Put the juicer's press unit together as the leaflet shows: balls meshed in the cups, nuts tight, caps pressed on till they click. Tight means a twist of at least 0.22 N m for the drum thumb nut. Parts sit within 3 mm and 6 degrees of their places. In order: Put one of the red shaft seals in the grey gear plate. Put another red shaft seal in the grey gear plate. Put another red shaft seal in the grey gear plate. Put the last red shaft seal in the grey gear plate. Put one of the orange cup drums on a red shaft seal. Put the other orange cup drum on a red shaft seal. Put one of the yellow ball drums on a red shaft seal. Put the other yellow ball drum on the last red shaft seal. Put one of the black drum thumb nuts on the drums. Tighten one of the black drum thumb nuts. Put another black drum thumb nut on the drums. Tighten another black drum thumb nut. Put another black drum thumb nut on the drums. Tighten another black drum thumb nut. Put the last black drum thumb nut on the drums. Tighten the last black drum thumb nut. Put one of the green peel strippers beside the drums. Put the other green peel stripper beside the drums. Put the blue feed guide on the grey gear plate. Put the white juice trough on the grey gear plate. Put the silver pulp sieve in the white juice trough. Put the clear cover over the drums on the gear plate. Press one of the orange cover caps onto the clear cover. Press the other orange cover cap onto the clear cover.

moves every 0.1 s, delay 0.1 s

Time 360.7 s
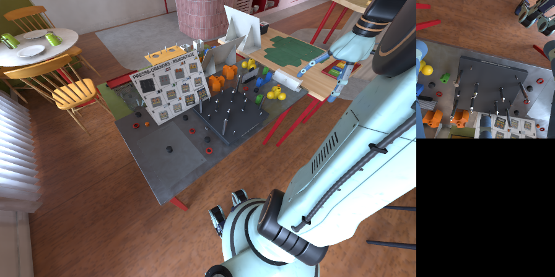C558 R604578356500600500407500463142t500418647i571541647m429541647e557510283

hold
B504500504
B516501514
B531502528
B545503540
B553503548
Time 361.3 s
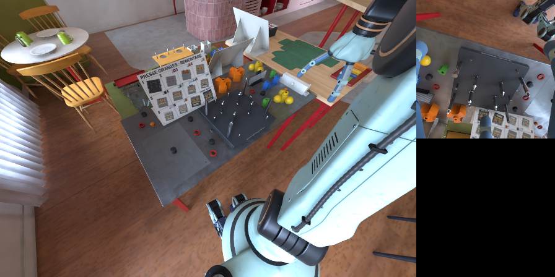C558 R604578356500600500407500462142t500418647i571541647m429541647e557510282

B557504552
B555504549
B549504544
B538503535
B523502522
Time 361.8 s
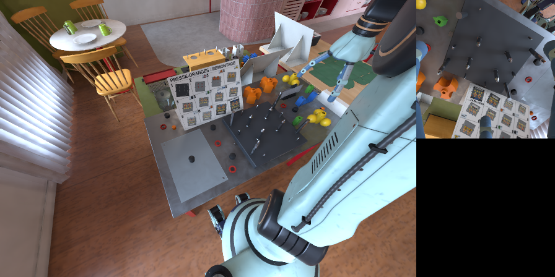C558 R604578356500600499407500463142t500418647i571541647m429541647e558510280

B509500509
hold
hold
hold
hold
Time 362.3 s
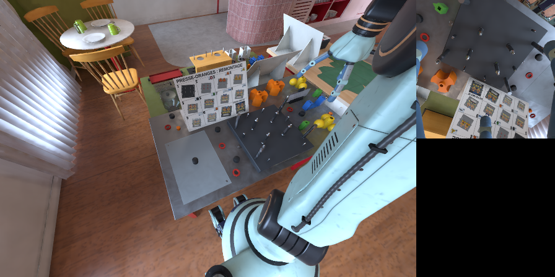C558 R604578356500600500407500462142t500418647i571541647m429541647e556510284

hold
hold
R499500500t500501500i499500500m501500500
R494503499500501500500t500503501i496498502m504498502
R487506498500503500500t500508503i489494504m511494504
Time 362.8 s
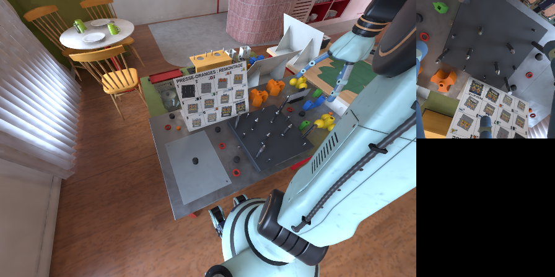C558 R603578356500600500407500463142t500419647i570541647m430541647e556510283

R480510497500504500500t500504501i495497502m505497502
R474513496500505500500t500512503i484491504m516491504
R467517495500507500500t500500498i502501497m498501497
R462520495500508500500t500504498i499499497m501499497
R460520494500508500500t500500499i500500499m500500499
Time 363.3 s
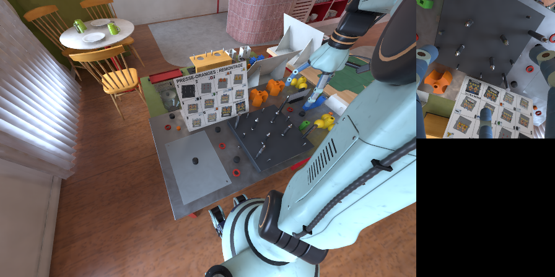C558 R589585354500600500404500473123t500428649i559534650m441534650e551509278

R460518494500508501500t500501499i502501498m498501498
R459519495500508501500t500503499i499500498m501500498
R459520496500509501500t500505499i495497498m505497498
R459519496500509501500i494496499m506496499
R459519495500508500500t500509500i496498500m504498500
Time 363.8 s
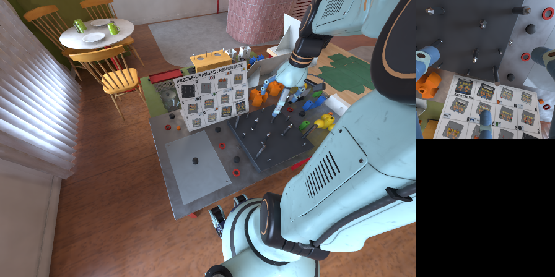C558 R567596352500600500401500488117t500433647i557533647m443533647e546507272

R458520494500508500500t500509500i496497500m504497500
R458520495500508501500t500508500i495497500m505497500
R459521495501508501500t500506500
R461522494500508501500t500506500i491495500m509495500
R464525494500509501500t500506500i495498500m505498500
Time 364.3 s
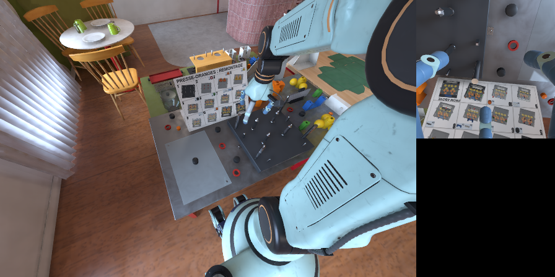C558 R544608349501600500400501504099t500444647i551529646m449529646e544507271

R467530494500509501500t500506500i491495500m509495500
R470534493500508501500t500506500i496497500m504497500
R473534494500508501500t500506500i491495500m509495500
R476537495500508501500i496497500m504497500
R480541496501509501500t500509500i496498500m504498500
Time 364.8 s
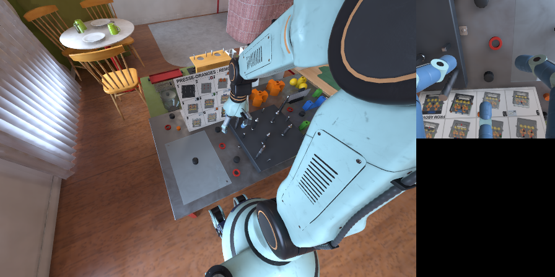C558 R527625346501600499402501520077t500453647i540523647m460523647e541509278

R485543497501509501500t500505500i496498500m504498500
R490544497500508501500t500505500i496498500m504498500
R496540498500507500500t500505500i496498500m504498500
R499533500501506500500t500505500i496497500m504497500
R500525501501505501500t500506500i496497500m504497500
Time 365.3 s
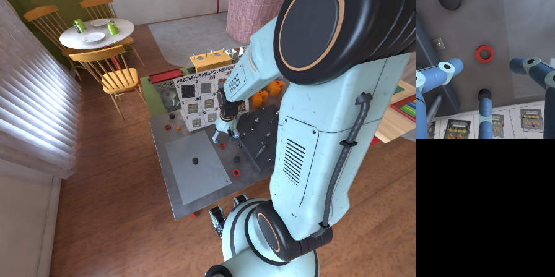C558 R521648344501600500406501535064t500462647i535520647m465520647e535515292

R500517501500503501500i496497500m504497500
R501509500500501500500t500504499i495498499m505498499
Rt500511497i486492496m514492496
Rt500499500i498500500m502500500
Rt500497501i502501501
